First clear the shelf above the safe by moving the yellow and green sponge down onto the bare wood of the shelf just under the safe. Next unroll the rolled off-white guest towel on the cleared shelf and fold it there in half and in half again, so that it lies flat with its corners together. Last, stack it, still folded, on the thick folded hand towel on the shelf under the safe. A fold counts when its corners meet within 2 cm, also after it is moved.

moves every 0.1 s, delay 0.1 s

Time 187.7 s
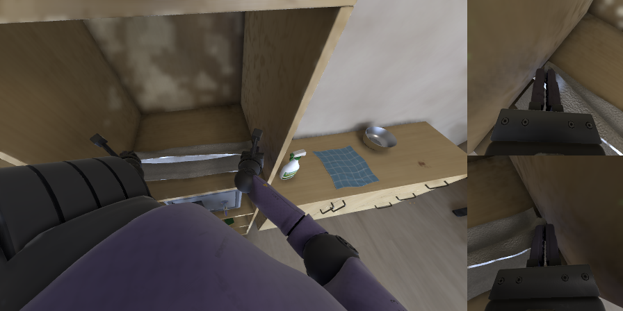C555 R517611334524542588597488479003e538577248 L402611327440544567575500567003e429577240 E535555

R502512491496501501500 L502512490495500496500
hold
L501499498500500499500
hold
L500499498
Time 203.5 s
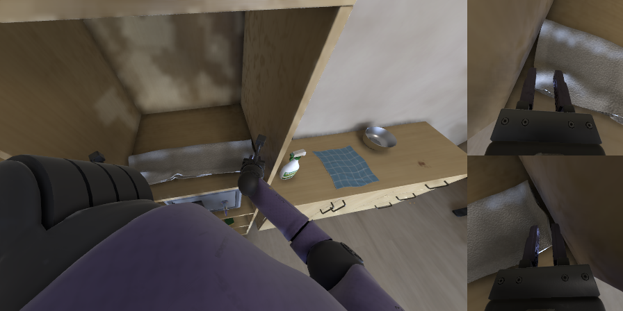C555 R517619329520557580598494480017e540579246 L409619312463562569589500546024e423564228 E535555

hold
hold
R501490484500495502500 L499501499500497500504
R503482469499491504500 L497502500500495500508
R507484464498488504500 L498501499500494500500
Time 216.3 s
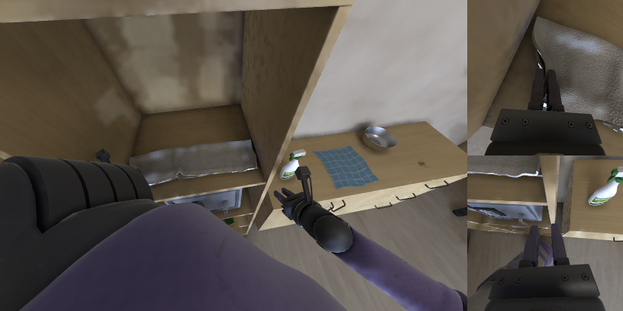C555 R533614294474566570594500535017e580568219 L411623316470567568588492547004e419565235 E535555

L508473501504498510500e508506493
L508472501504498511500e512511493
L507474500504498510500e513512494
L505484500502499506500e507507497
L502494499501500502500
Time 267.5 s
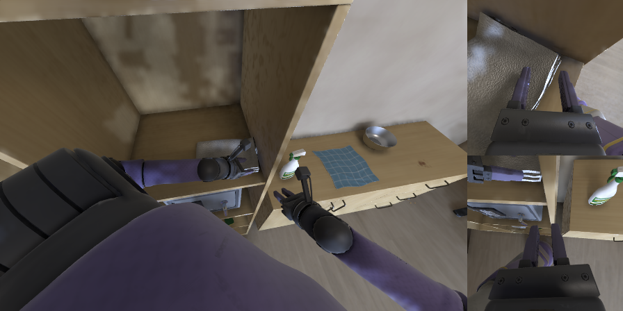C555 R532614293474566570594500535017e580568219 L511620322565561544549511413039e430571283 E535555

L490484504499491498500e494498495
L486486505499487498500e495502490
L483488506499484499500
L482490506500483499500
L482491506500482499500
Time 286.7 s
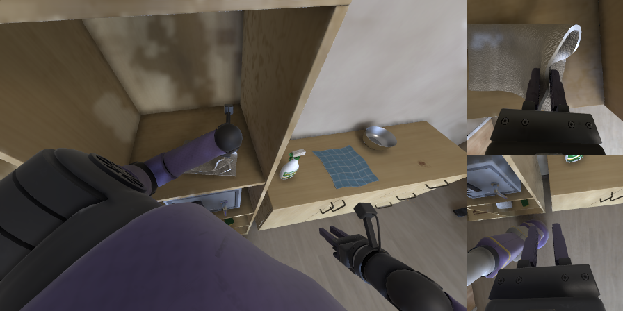C555 R560614267489579560598500518020e588551194 L491607333492584554598515490013e444579285 E535555

L498500499
hold
hold
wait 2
L500508499499500502500
L502517499498500503500
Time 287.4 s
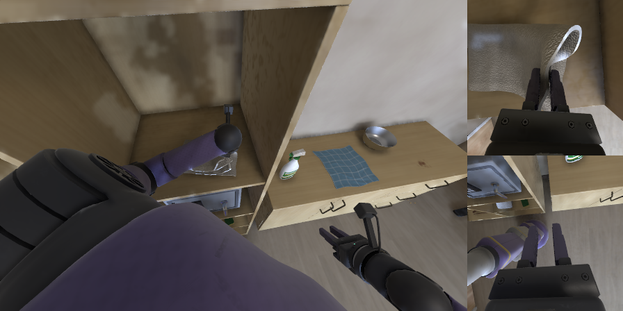C555 R560614267489579560598500518020e588551194 L491607333492584554598515490013e444579285 E535555

L503520498498500503500
L502520497498499504500
L503518498498500504500
L503516498499500504500
L502514498500500504500
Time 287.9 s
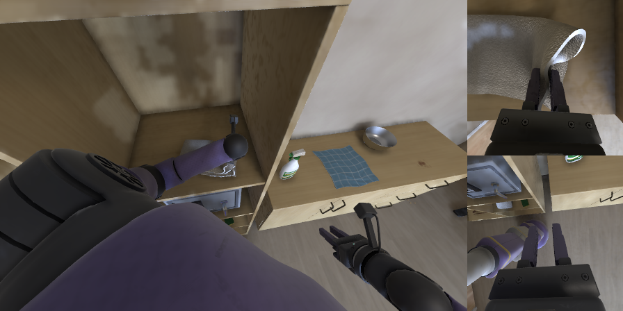C555 R560614267489579560598500518020e587551194 L492617333486585551597521491014e448581285 E535555

L502514499500500504500
L502513499499500505500
L502512499499500505504
L502507499
L501501499500500501510
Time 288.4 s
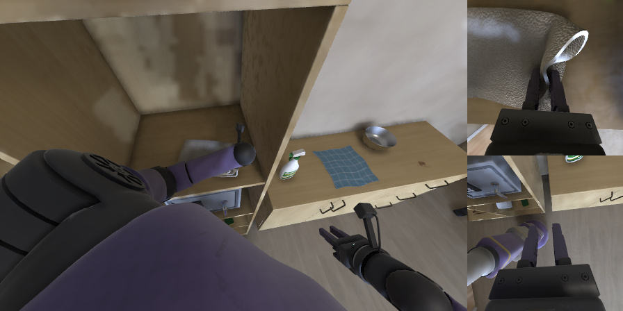C555 R559614267489579560598500518020e587551194 L494626333478584549595530490014e454583285 E535555

L500499499500500500506
L499499499500500500507
L500499499
L501499499500500500520
hold
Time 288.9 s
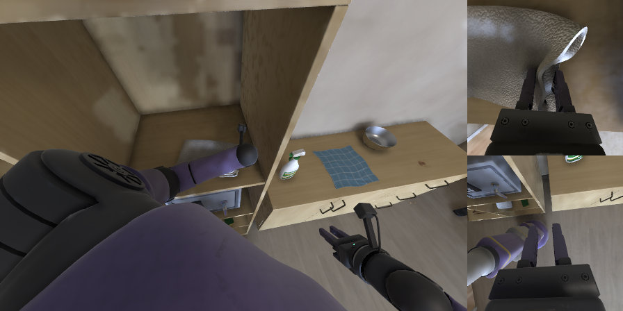C555 R559614267489579560598500518020e587551194 L495626333477584549594531490025e455583285 E535555

L500497499500500499503
L499491499
L497486499500500498500e499500500
L497482499500500497500
L496480499500500497500
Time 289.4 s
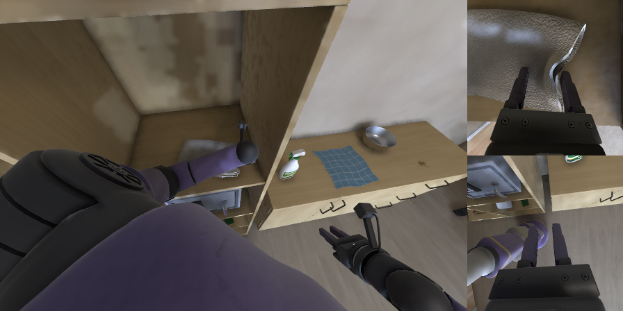C555 R559614267489579560598500518020e587551194 L496623333479584549595530490044e454583285 E535555

L496479500500500497500
L496481500500500497500
L497488500
L498496499
hold
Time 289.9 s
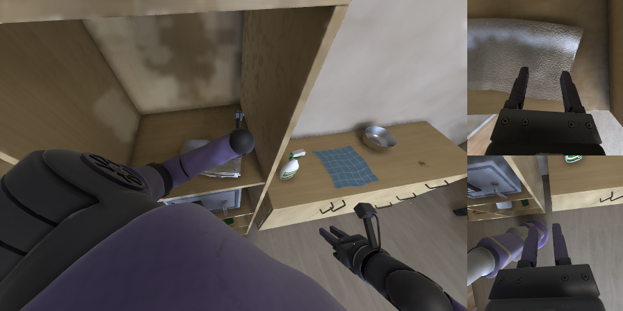C555 R560614267489579560598500518020e588551194 L494613333483585549596525490044e452582286 E535555

hold
L508507499503501496492
L516515499507502492485
L517517499508503492500
L515516499507503493500
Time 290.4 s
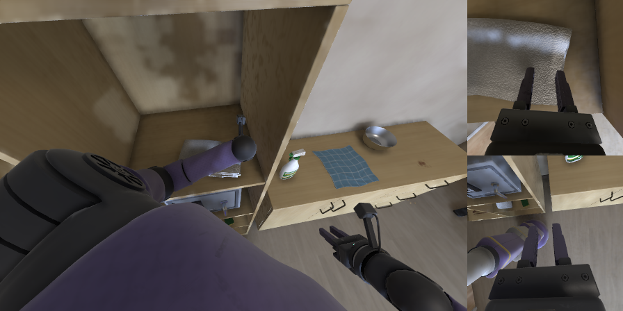C555 R559614267489579560598500518020e587551194 L499617333490583555598518490029e452583284 E535555

L509516499505501495500
L502515499
L499514499
L499513499
L499508499
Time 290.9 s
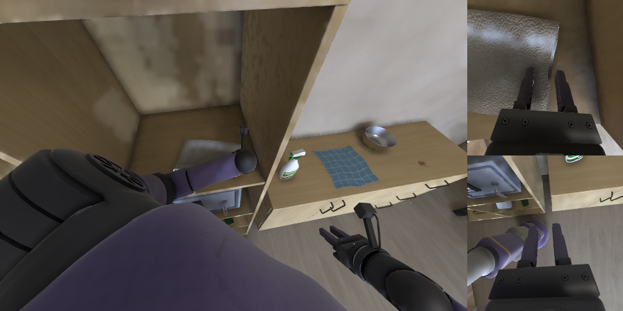C555 R559614267489579560598500518020e587551194 L503625333495580560598514489029e453585281 E535555

hold
hold
hold
L497500500500500500496
L497500500500500500491
L497500500
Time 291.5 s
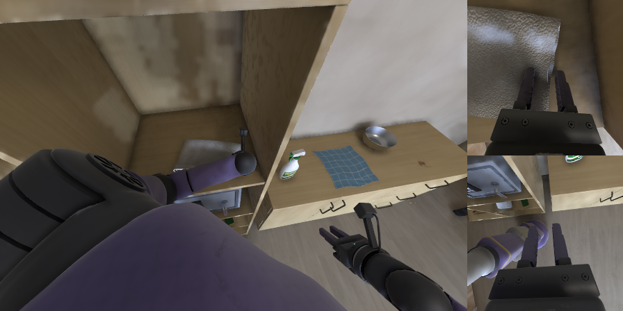C555 R559614267489579560598500518020e587551194 L503628333495580560598514489027e454585281 E535555

L497500499500500500490
L497500499
L496500500500500500497
hold
L497500500500500499497
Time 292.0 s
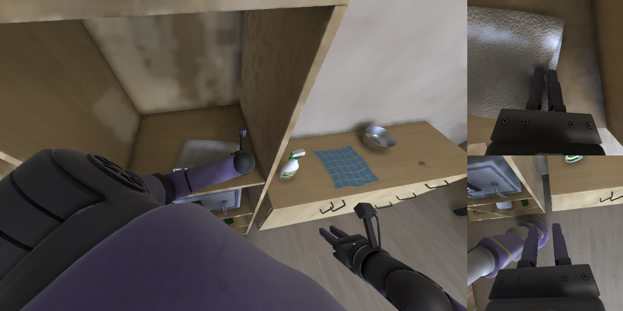C555 R559614267489579560598500518020e587551195 L501628333495580560598514489007e453585281 E535555

L497500500
L497500500
L497500500
hold
L497500499
L497499499
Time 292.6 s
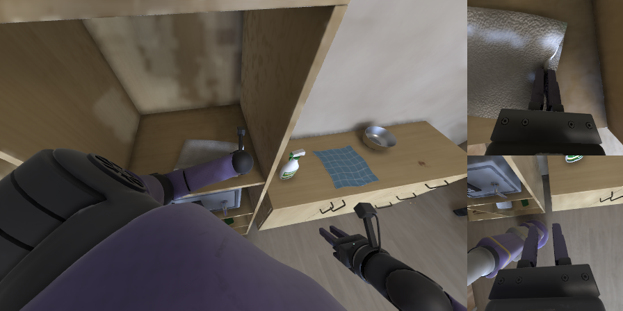C555 R560614267489579560598500518020e587551195 L501627334496580560599513489003e452585281 E535555

L497498500
L498498500
L498498499
L499498499
hold
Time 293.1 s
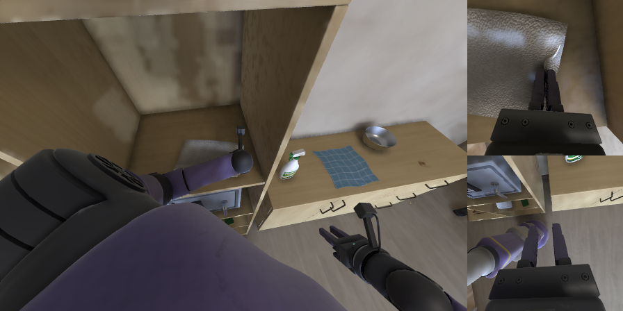C555 R560614267489579560598500518020e587551195 L501626333496580560599513489003e451585281 E535555

hold
L498499499
hold
L499499499500500500505
L500499499500500501500
L501499499500500501510
L501499499500501501500
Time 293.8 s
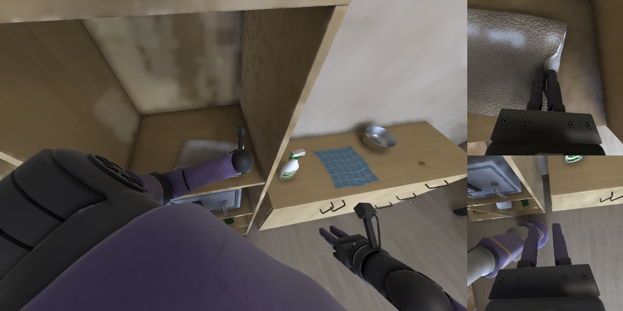C555 R560614267489579560598500518020e587551194 L501626333495580560598514489006e452585281 E535555

L501498499500501501507
L501498499500500501500
L501498499500500501506
L501498498501500501500
L501499498501500501504
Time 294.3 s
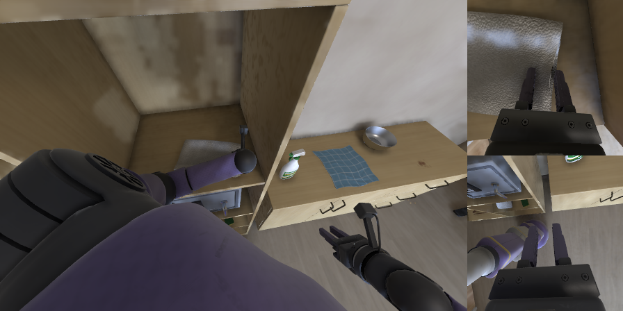C555 R559614267489579560598500518020e587551194 L502625333494580560598516488026e453585282 E535555

L501501499500500501500
L500504499
L498506499
L498507499
L498506499
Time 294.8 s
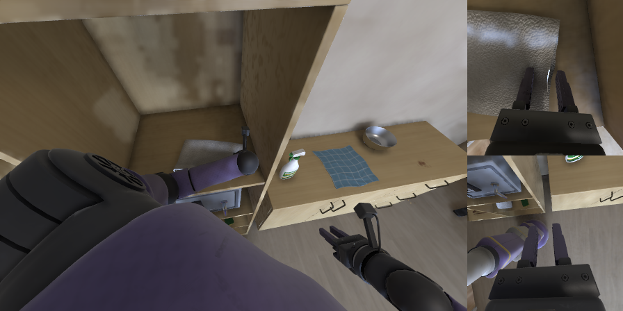C555 R559614267489579560598500518020e587551194 L503627333493580560598518488030e454585282 E535555

L498503499
L498502499
hold
L498502499
hold
hold
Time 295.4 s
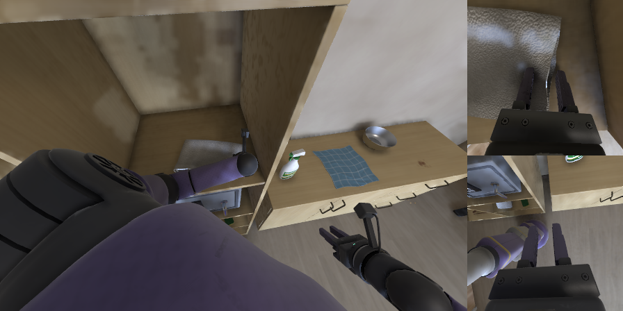C555 R559614267489579560598500518020e587551195 L503629333493580560598518488030e455585281 E535555

L498502500500500500495
L497502500500500500490
L496502499
L496503499499500499490
L497504500
L498505499499500500497
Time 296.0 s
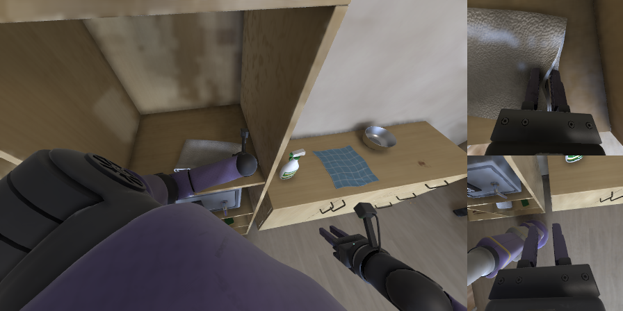C555 R560614268489579560598500518020e588551195 L502629333493579561598518489013e455585282 E535555

L497504499
L497504500499500500496
hold
L496504500499500499497
hold
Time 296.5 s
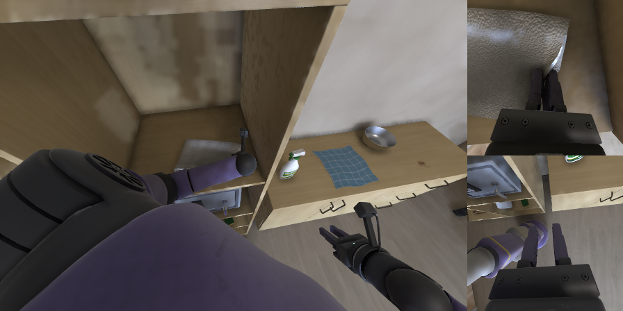C555 R560615268488579560598500518020e588551196 L501629334492579561598519489009e454585282 E535555

L496504500
L496503500
L496502500499500500497
L496501500
L496499500
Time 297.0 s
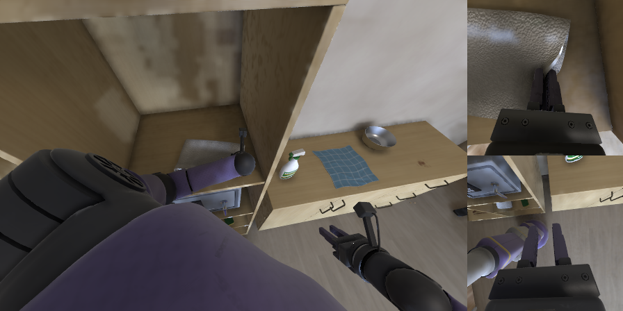C555 R559615268488579560598500518020e587551196 L501628334493579560598518488005e453585282 E535555

L497498499
L497498499
L498498499
L498497499
hold
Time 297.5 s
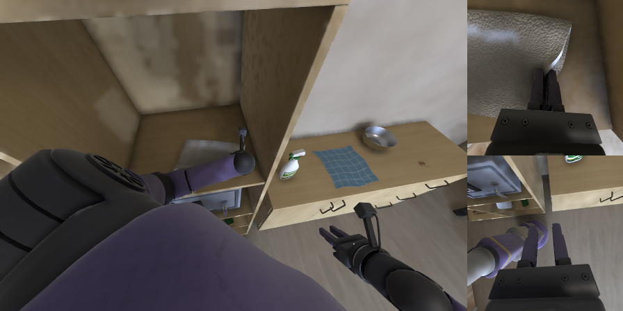C555 R559614267489579560598500518020e587551194 L501627333493580560598518488005e453585282 E535555

hold
hold
L496493500
L492486500e495499500
L490485500
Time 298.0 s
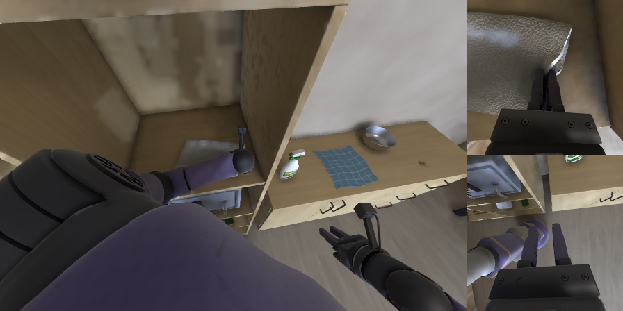C555 R559614267489579560598500518020e587551194 L500625333493580560598518488005e452584282 E535555

L489485500
L488485501
L486486501
L486486501
L487488500
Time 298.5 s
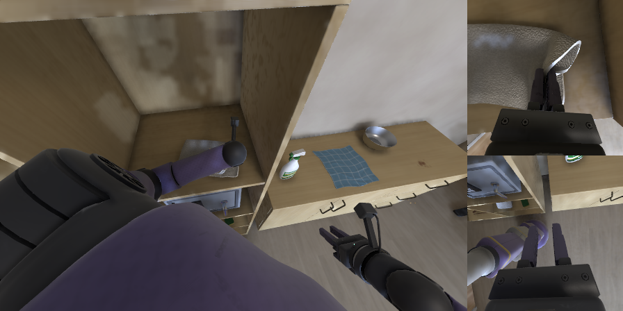C555 R560614267489579560598500518020e587551194 L494617334493580560598518488005e446582283 E535555

L491492500
hold
hold
hold
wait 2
L503507498501500499500
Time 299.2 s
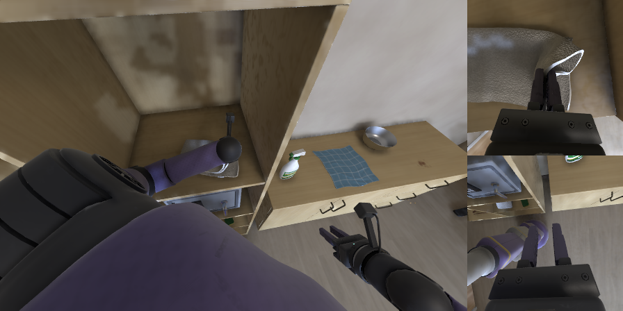C555 R560614267489579560598500518020e588551194 L491614334493580560598518488005e443580283 E535555

L506514496
L507515496
L507514497
L507514497
L506513498500500500508
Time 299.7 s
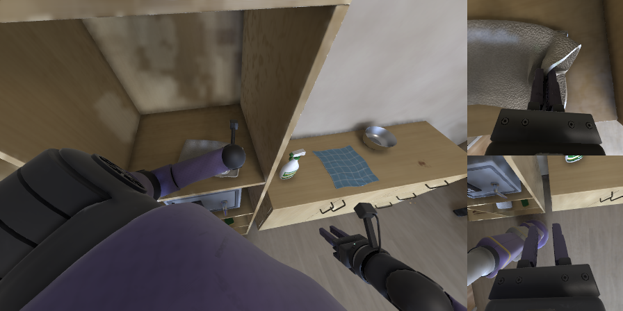C555 R560614267489579560598500518020e588551194 L494621333493579560598517489005e446583282 E535555

L504511498
L503508498500500499510
L503504498500500499508
L502501499500500500508
L502500499
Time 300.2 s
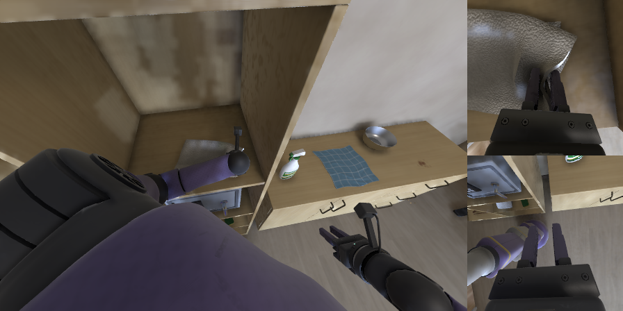C555 R559614267489579560598500518020e587551194 L497626333493579560598517489015e449584281 E535555

L503499499500500500518
L503499499
L502499498500500500509
L501499498
L501497499
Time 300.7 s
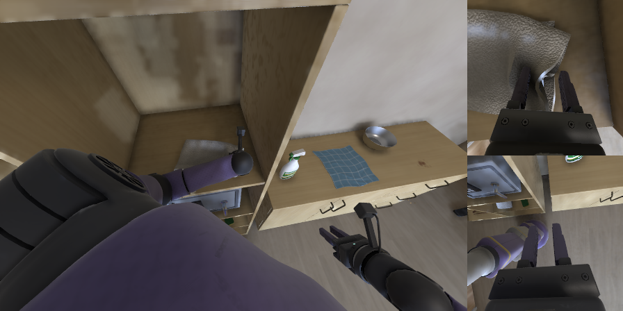C555 R559614267489579560598500518020e587551194 L499626333493579560598517489041e451585281 E535555

L500491499498500500500
L497484499497499500500
L492481501496499501500
L489480501496499502500
L486480501496498502500
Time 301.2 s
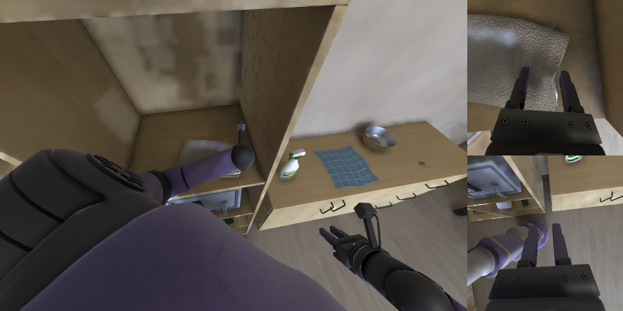C555 R559614267489579560598500518020e587551194 L499620333492582557598518489041e451583283 E535555

L485482500496497503500
L490489500497498502500
L496496500
hold
hold
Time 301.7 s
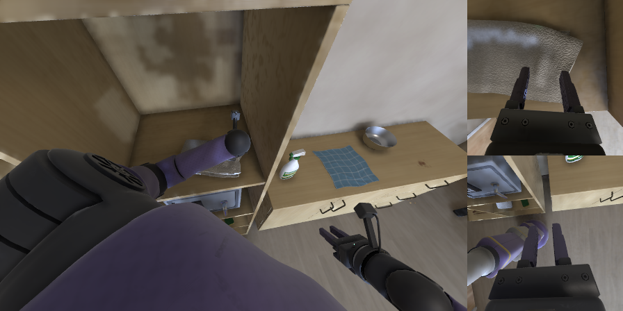C555 R560614267489579560598500518020e588551194 L494613333487585552598520491041e449581286 E535555

Le507506493
Le513513483
Le518516479
Le521515478
Le523513478
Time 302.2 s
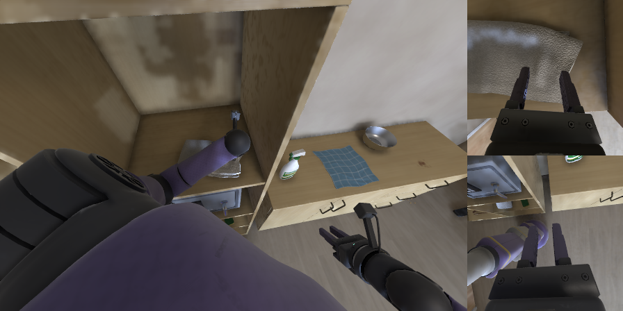C555 R559614267489579560598500518020e587551194 L494613333488585552598520491041e453586279 E535555

Le526511478
Le522507482
hold
hold
hold
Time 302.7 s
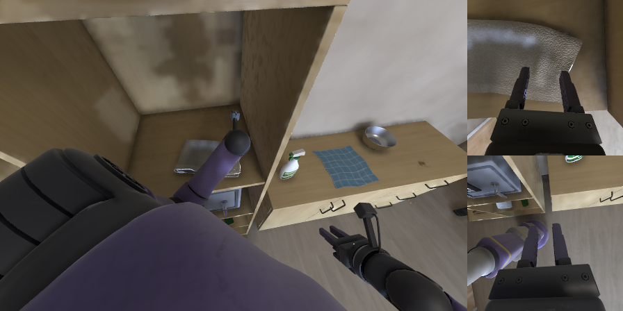C555 R559615267489579560598500518020e587551195 L494613333487585552598520491041e463591270 E535555

L478504502506500495512
L459508504512500489523e460501474
L453509504513500487500e458497469
R497499499500500499500 L456508504513500488518
L468511504510499492500
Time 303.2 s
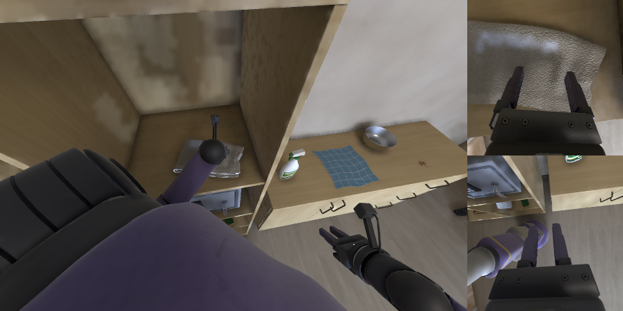C555 R559614267488579560598500518020e587551194 L482615334496579561599511493057e448590259 E535555

L481515504506499495500
L493517503
L499518501
L500514499
L499509499
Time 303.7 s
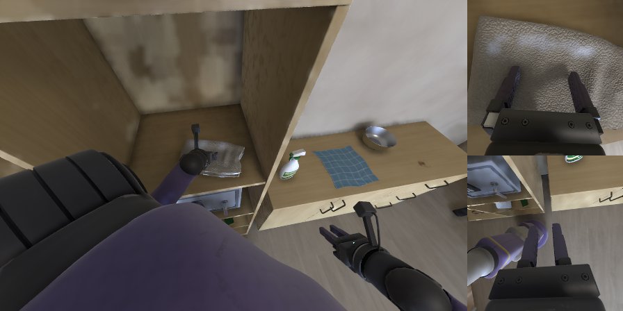C555 R560614268489579560598500518020e588551195 L471623337504571571600500494068e443588254 E535555

L497505503
L496501508
L495500514
L495501519e503500517
L494501521e504500517
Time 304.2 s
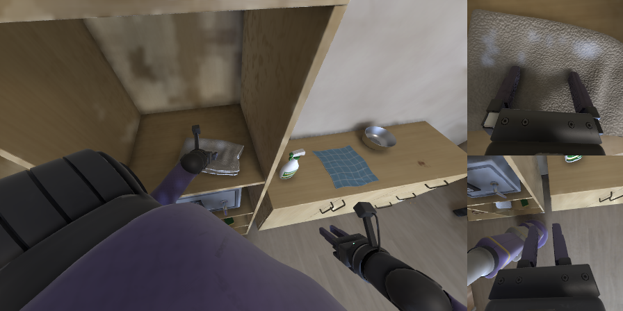C555 R560614268489579560598500518020e588551196 L470627340504571571600500494068e442588258 E535555

L494501521
L494500519
L494500519
L494501519e495493522
L494500517
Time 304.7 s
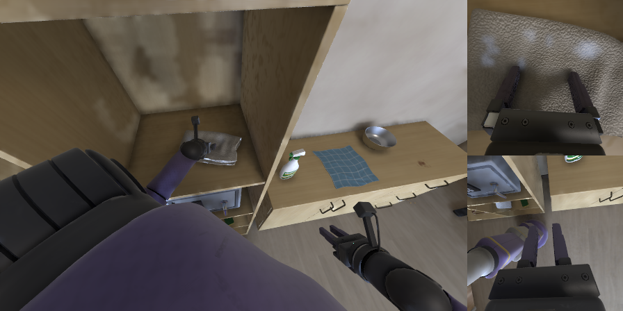C555 R560614268489579560598500518020e588551195 L468627352504571571600500494068e443587267 E535555

L495499510
L498497503
L499490499
L500482498500501500492
L506479497500501501500
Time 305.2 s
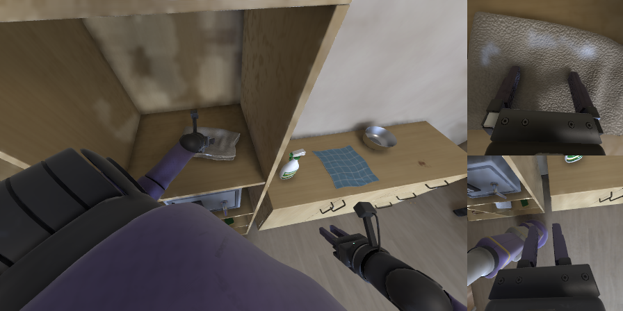C555 R560614268489579560598500518020e588551195 L466625356504571571600500494068e441585272 E535555

L514480496501500502479
L530483493501500503500
L544487490501501505480e531510505
L550488489502501506500e538510505
L548488489502501505500e535506506
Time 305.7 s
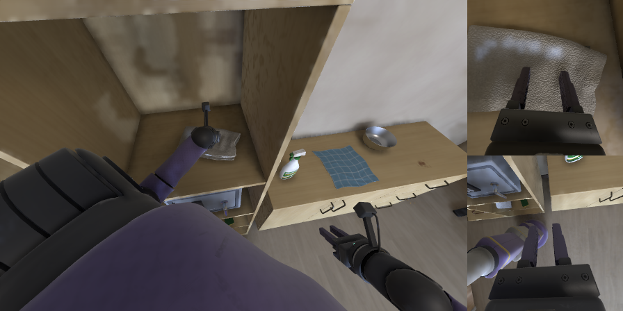C555 R560614267489579560598500518020e588551195 L479615354501570571600506493033e448587273 E535555

L529492493e522502505
hold
hold
L496500499
hold
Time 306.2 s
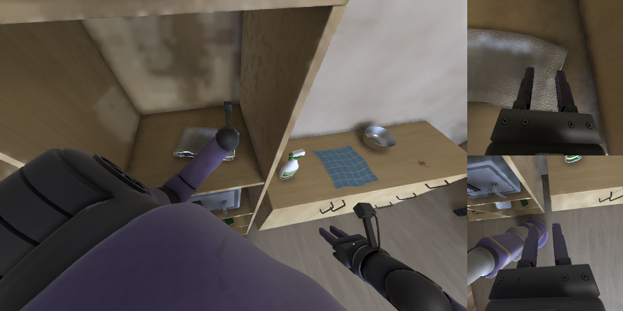C555 R559614267489579560598500518020e587551194 L492612351498569572599511492029e456588275 E535555

R499500499
L503504502500502501500
L509510505500504503500
L512514507499505505500
L512515508499505505500
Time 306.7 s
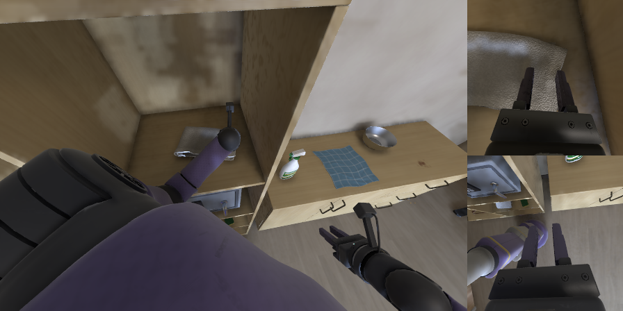C555 R560615267489579560598500518020e588551195 L494615353499569572599512489029e458588276 E535555

L509514506500504503500
L505513502500502501500
L501513499500501500500
L499512498
L498512498
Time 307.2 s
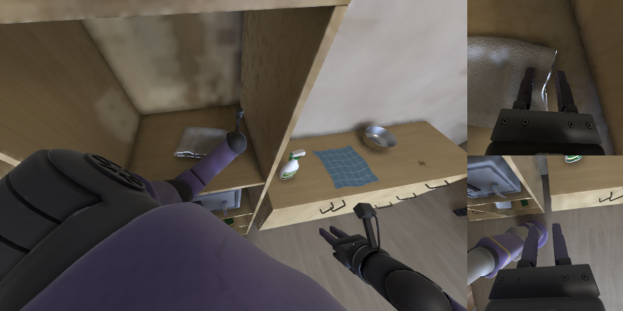C555 R559614267489579560598500518020e587551194 L499623356499570572597518483029e462587279 E535555

L499512499
L499509500
L499505499
L499504499
L499503499499500500497
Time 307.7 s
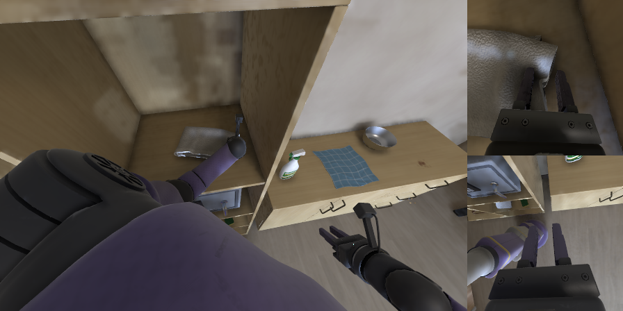C555 R559615267489579560598500518020e587551195 L499628356500569572597518483030e463587279 E535555

hold
hold
hold
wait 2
L499495499498500498503
L498487498497500497504
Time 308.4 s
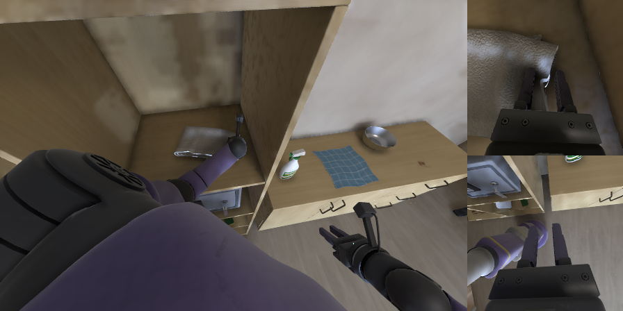C555 R560615268489579560598500518020e588551195 L499629356499569572597518484027e464587280 E535555

L497483498497500497500
L496482497497499497507e498500500
L491484494495498497500
L485488491493497496508
L480491489490495495500
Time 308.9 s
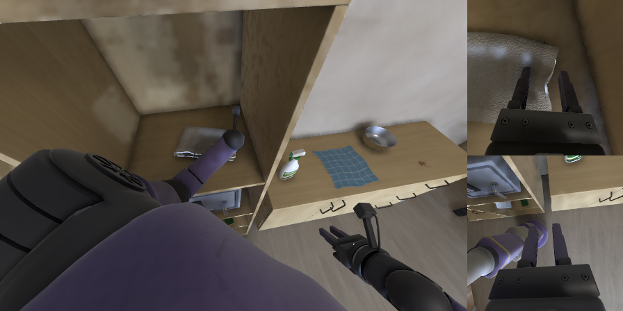C555 R559614267489579560598500518020e587551194 L497620354502574567598512484038e460587279 E535555

L477493489489494495508
L477494489489494495500
L478494489489495495500
L487496492493497497500
L495498497
